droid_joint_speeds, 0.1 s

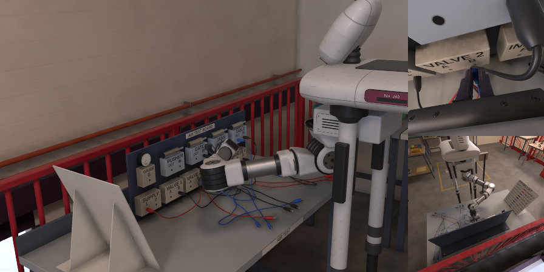R joints -48 83 97 114 138 73 -75, 820 -75 65, 64 1 -77, 1 -100 -1, 12. Torso joints 655. Base. Camera -360 1349 824, 61 -74 -29, -78 -62 -4

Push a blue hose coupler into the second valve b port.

[0.10, -0.01, -0.03, -0.24, -0.05, -0.09, 0.11, 1.00, 0.000, -0.004, 0.001, 0.00]
